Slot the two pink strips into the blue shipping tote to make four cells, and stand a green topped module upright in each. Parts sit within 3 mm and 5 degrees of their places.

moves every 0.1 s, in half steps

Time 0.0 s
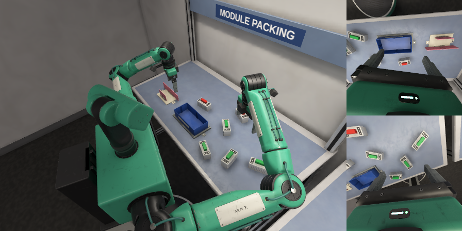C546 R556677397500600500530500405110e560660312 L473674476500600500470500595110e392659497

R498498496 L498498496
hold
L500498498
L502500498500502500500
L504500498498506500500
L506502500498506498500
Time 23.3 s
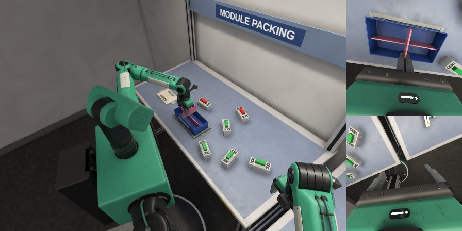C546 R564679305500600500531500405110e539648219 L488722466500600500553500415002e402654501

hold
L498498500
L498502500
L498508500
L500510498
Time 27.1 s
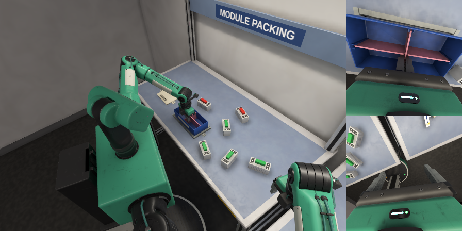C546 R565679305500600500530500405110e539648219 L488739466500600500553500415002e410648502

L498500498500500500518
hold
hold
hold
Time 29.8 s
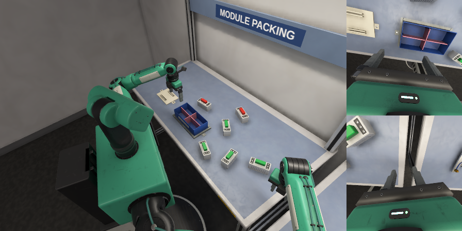C546 R579720333500600500572500431046e555663243 L474702485500600499553500415110e386677493

hold
L498498496
hold
hold
B499503500
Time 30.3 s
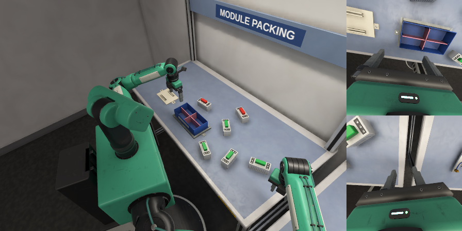C546 R579720333500600500572500431046e555663243 L474702485500600499553500415110e387677493

B497511500
B494522500
B490533500
B487543500
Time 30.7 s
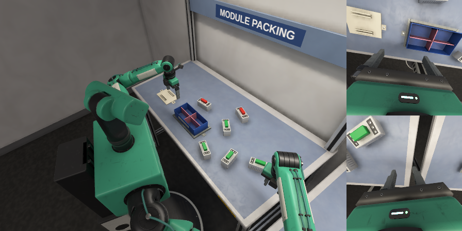C546 R573720342500600500572501431046e549663250 L468701494499600500553500415110e381677501

B485551500
B483557500
B482560501
B482560501
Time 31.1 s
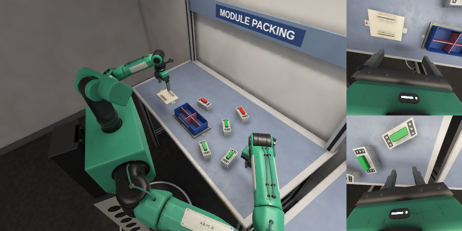C546 R557720365500600500572500431046e535663271 L452702517500600499553500415110e367677522

R498498500 B483558500
B484555500
B486548500
L502496494502500500500 B488540500
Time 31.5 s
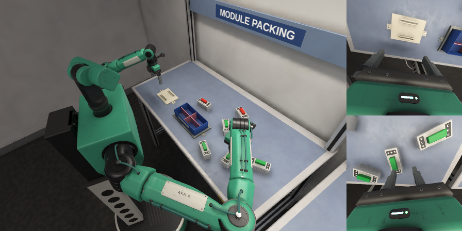C546 R544720385500600500572500431046e521663292 L438702537500600499553499415110e353677543

B491530500
B494520501
hold
hold
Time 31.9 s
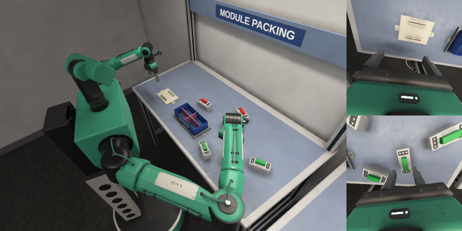C546 R540720391500600500572500431046e515663300 L434702543500600500553500415110e347677551

hold
hold
hold
L494500502
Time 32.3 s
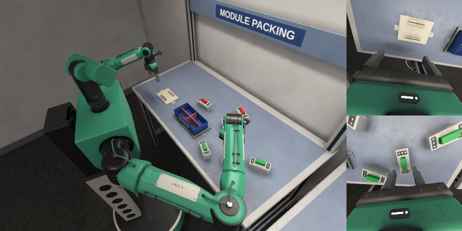C546 R540720391500600500572500431046e516663300 L434702543500600500553500415110e347677550

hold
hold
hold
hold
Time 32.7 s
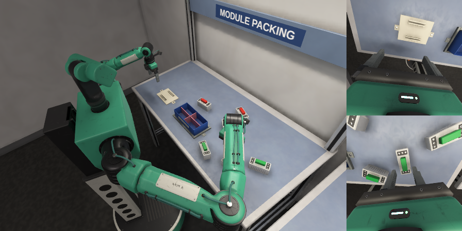C546 R540720390500600500572500431046e516663300 L434702543500600500553500415110e347677550

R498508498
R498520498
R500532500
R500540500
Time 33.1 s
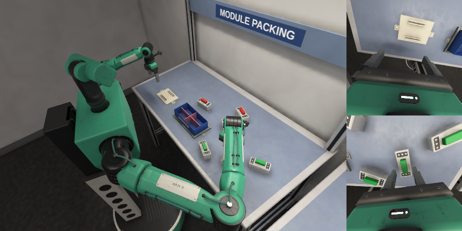C546 R540726391500600500572500431046e516665301 L434702543500600500553500415110e347677550

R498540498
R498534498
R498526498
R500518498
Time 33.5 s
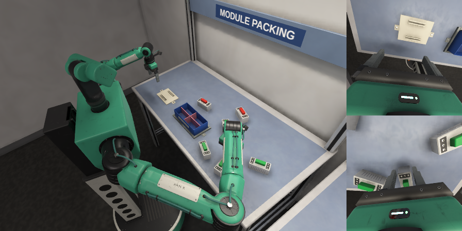C546 R540733391500600500572500431046e515669301 L434702543500600500553500415110e347677550

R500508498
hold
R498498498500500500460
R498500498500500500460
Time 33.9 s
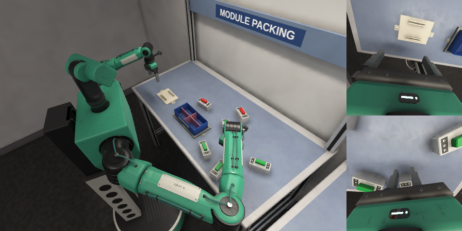C546 R540733391500600500572500431023e515670301 L434702543500600500553500415110e347677550

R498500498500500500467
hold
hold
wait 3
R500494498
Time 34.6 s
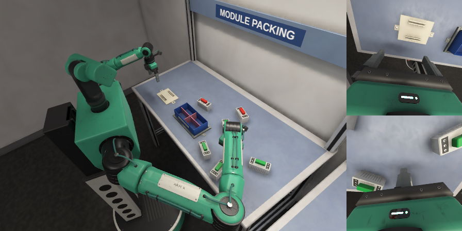C546 R540734391500600500572500431000e515670301 L434702543500600500553500415110e347677550

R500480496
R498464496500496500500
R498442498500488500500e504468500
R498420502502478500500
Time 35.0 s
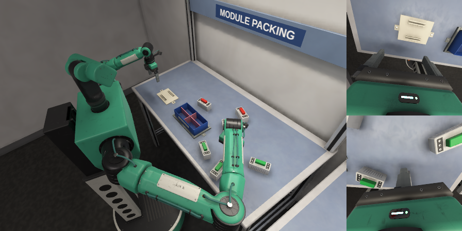C546 R540726391500600500575500434000e516666301 L434702543500600500553500415110e347677550

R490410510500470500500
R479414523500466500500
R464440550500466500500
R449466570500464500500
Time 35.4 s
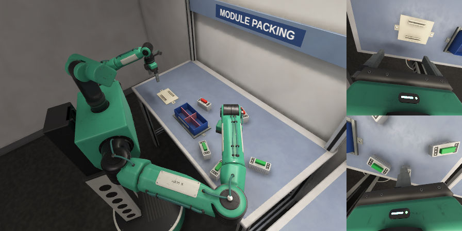C546 R536709397500600500589500454000e518659305 L434702542500600500553500415110e347677550

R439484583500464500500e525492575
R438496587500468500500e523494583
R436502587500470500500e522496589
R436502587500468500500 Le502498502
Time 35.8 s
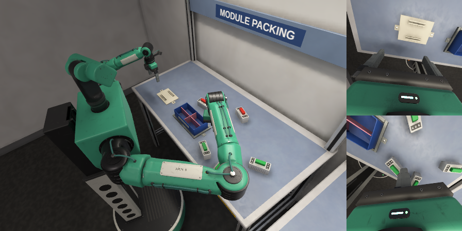C546 R522707416500600500598500479000e523657323 L434702543500600500553500415110e347678550

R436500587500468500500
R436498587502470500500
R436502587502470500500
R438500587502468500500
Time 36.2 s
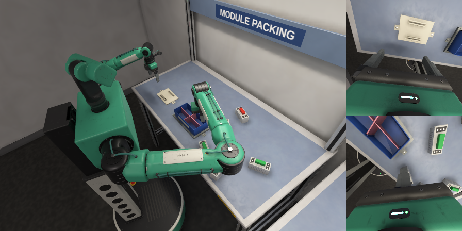C546 R508708437500600500600500503000e525657345 L434702543500600500553500415110e347677550

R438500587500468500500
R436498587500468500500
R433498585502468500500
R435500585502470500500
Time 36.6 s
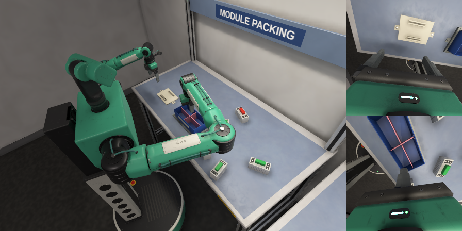C546 R494708456500600499596500527000e521658368 L434702543500600500553500415110e347677550

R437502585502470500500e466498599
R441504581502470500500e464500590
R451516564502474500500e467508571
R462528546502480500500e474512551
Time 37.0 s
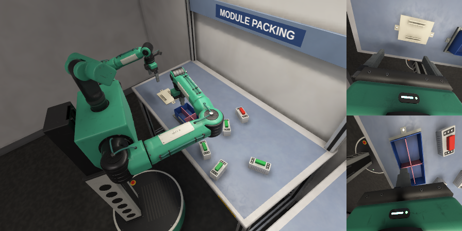C546 R482710474500600500588500548000e514658387 L434702543500600500553500415110e347677550

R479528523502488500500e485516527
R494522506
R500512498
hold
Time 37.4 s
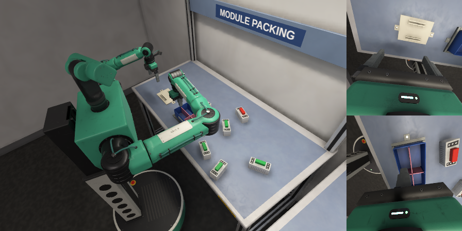C546 R479715478500600500585500553000e512661390 L434702543500600500553500415110e347677550

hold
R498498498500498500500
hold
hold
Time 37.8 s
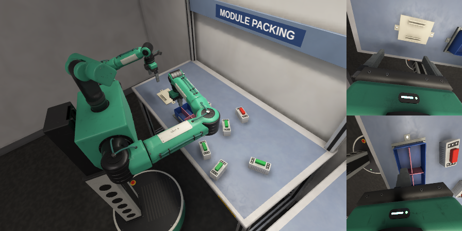C546 R479715478500600500585500553000e512661390 L434702543500600500553500415110e347677550

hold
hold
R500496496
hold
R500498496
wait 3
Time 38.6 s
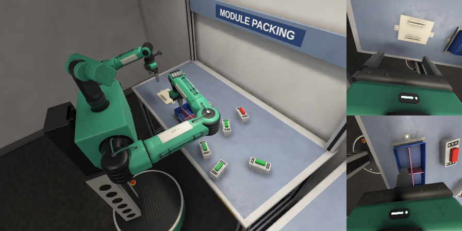C546 R479715478500600500585500553000e512661390 L434702543500600500553500415110e347677550

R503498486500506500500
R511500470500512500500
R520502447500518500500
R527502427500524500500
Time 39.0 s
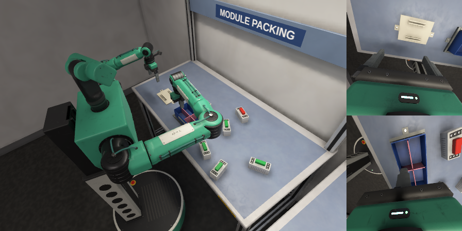C546 R482716471500600500589500546000e515662384 L434702543500600500553500415110e347677550

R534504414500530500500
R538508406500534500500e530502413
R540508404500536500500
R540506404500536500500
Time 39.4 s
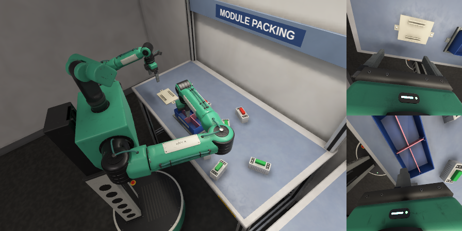C546 R491717452500600501598500522000e522662364 L434702543500600500553500415110e347678550

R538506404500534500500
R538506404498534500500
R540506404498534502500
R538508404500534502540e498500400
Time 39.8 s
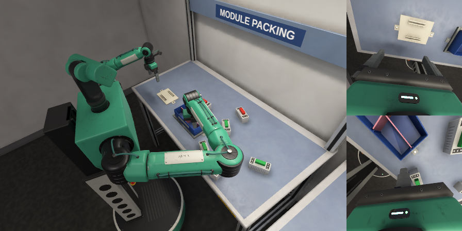C546 R499719431500600500600500496000e525664341 L434702543500600500553500415110e347678550

R538508404500534500540
R538506406500534500540
R538506404498534500523
R540504404498534500500
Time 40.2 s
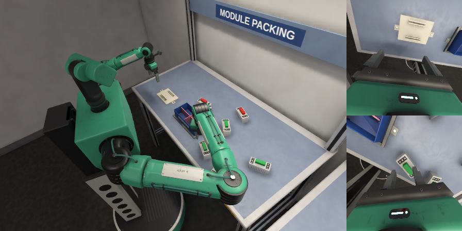C546 R508721410500600501595500469046e522665318 L434702543500600500553500415110e347677550

R540504408500534500500
R538506408500534500500e466494409
R536508408498534500500
R534506414498532500500
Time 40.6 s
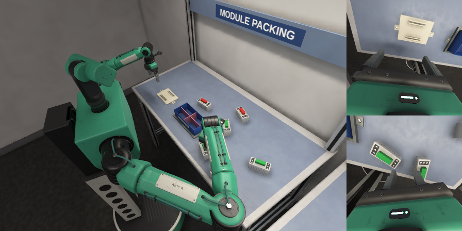C546 R517722390500600500584500445046e514664297 L434702543500600500553500415110e347677550

R531504427500528500500
R526502441500522500500
R516502457500514500500
R509502474500508500500
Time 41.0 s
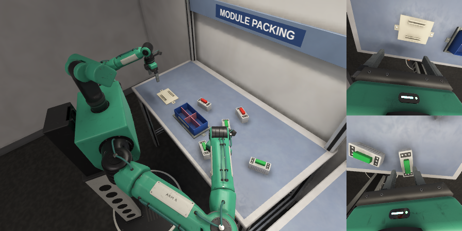C546 R523723377499600501573501432046e507664285 L434702542500600500553500415110e347677550

R503500486500504498500
hold
hold
hold
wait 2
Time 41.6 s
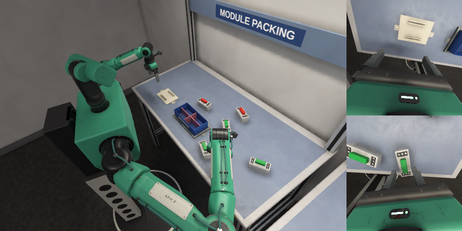C546 R523724375500600501572500431046e506664283 L434702543500600500553500415110e347677550

R498500500
hold
hold
hold
R500510498
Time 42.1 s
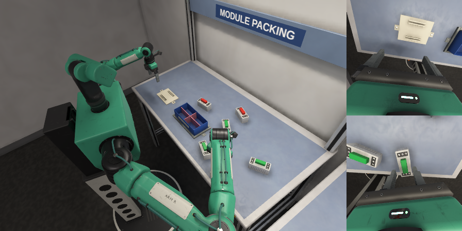C546 R523724375500600501572500431046e506664284 L434702543500600500553500415110e347677550

R500522498
R498532498
R498536498
R500530496
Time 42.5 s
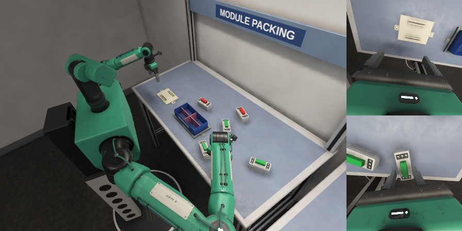C546 R523730375500600500572500431046e506667284 L434702543500600500553500415110e347677550

R500520498e502502504
R498510498
hold
hold
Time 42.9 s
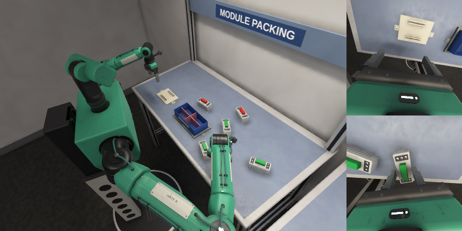C546 R524733375500600501572500431046e506667284 L434702543500600500553500415110e347677550

R498498498500500500460
R498500498500500500460
R498500498500500500460
hold
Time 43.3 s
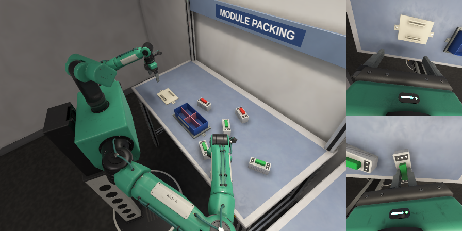C546 R523733375500600500572500431018e506667284 L434702543500600500553500415110e347677550

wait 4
R498496498
R498484498
R500466498500498500500
R500442498500490500500
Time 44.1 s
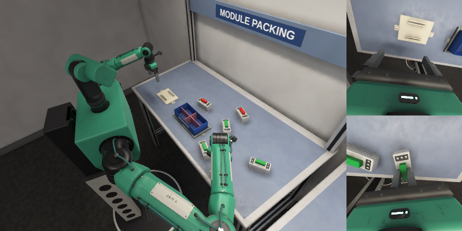C546 R523730375500600500572500431017e506666284 L434702542500600500553500415110e347677550

R498422500500480500500
R494412508500472500500
R489412522500470500500
R478434549500468500500e532468549
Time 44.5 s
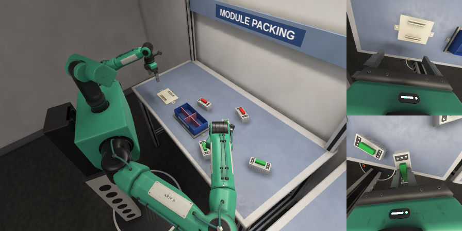C546 R522712378500600501584500446017e508660285 L434702542500600500553500415110e347677550

R467460575500466500500
R462482590500468500500
R460494594500470500500
R458498594500470500500
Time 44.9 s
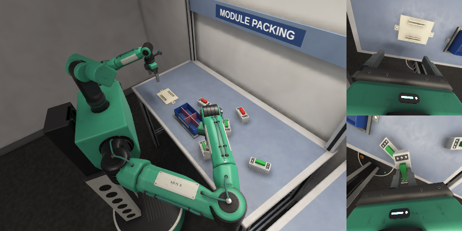C546 R515707397500600500595500469017e517657304 L434702543500600500553500415110e347677550

R456498594502472500500e534496601
R456498594502472500500
R456498592502470500500
R456500592502470500500
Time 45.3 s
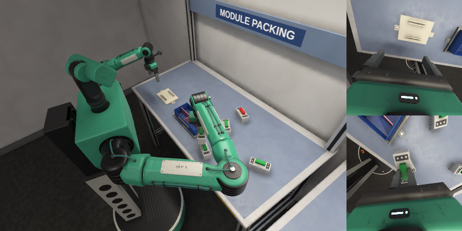C546 R505707418500600500600500491017e524657327 L434702543500600500553500415110e347678550

R456500594500472500500
R456498594500472500500
R458498592502472498500e496494602
R458500592502472498500
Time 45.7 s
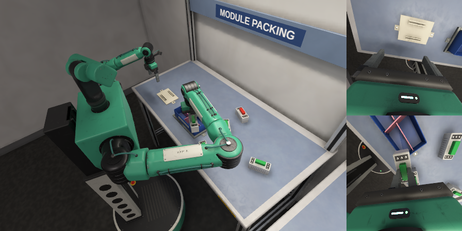C546 R496708440500600500599500513017e524657351 L434702543500600500553500415110e347677550

R458498592502470500500
R458498594502470500500
R460498592502472500500
R460500590502472500500
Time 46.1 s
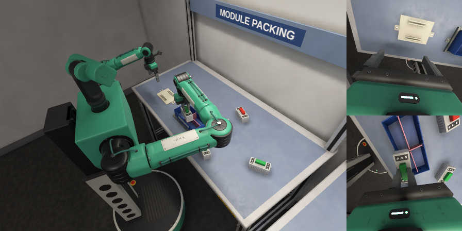C546 R487708461500600500594500535017e520657374 L434702543500600500553500415110e347677550

R462504586502472500500e464498590
R469514569502478500500
R478524549502484500500
R489528522502490500500
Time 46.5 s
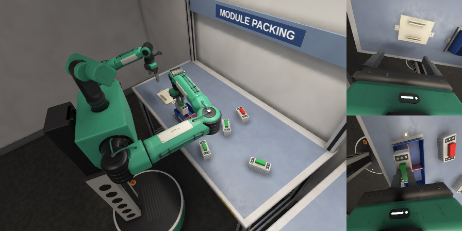C546 R480712477500600500586500551017e513658389 L434702543500600500553500415110e347677550

R498522502
R500510496500498500500
hold
hold
